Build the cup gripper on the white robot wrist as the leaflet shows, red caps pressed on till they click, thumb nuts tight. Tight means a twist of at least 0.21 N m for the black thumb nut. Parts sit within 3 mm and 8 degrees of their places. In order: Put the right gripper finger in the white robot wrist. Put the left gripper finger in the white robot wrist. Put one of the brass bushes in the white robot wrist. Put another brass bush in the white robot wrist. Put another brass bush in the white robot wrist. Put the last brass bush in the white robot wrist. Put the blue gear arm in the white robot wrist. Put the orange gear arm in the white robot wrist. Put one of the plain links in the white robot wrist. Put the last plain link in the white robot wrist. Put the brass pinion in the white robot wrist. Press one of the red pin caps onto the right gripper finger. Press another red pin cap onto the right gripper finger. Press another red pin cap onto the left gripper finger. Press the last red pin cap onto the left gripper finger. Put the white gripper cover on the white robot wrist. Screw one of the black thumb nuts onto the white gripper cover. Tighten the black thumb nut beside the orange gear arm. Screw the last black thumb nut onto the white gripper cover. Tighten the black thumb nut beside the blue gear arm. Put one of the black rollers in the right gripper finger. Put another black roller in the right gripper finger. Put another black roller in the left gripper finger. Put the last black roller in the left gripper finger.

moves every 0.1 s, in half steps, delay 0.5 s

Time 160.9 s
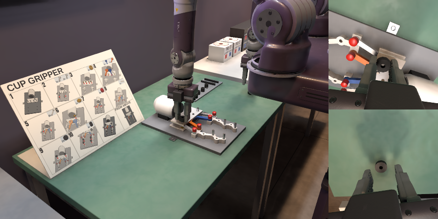C528 R591632551500600500411500546043e594505542 L509630474500600500422500562025e518505464

L502502498500606498500
L502502498500606498500
L502502498500604500500
L502502498500604500500
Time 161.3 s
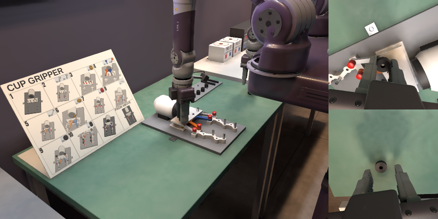C528 R591632551500600500411500546043e594505542 L509630474500600500489500599025e517504466

L502502498500604500500
L502502498500604498500e500504500
L502502498500606498500e498504500
L502502498500606498500e498504500
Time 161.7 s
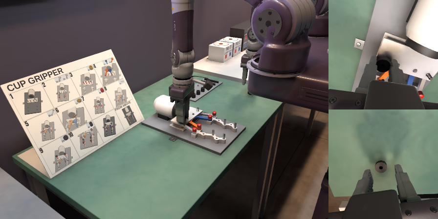C528 R591632551500600500411500546043e594505542 L509630474500600500563500578025e516504467

L502502498500604500500e498502500
L502502498500604500500e498502500
L502500498500604498500e498504500
L502500498500604498500e498504500
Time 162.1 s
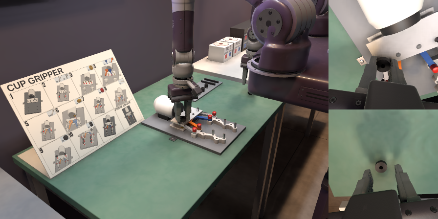C528 R591632551500600500411500546043e594505542 L509630474499600500599501510025e516504467

L502500498500604500500e498502500
L500500498500604500500e502504498
L500500498500604500500e498502500
L500500498500604500500e498502500
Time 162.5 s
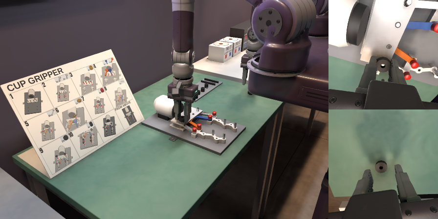C528 R591632551500600500411500546043e594505542 L509630474499600500577500436025e516504467

L500500498500604500500e500502500
L500500498500596500510e500502500
L500500498500558500508e500502500
L502500498500520500500e523508471
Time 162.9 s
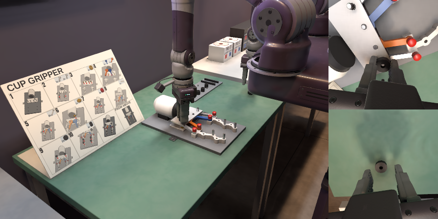C528 R591632551500600500411500546043e594505542 L509630474499600500509500400025e516504467

Le523506471
L502498496500492498500
L502498496500454498500e492498508
L500500498500412500500e498500502
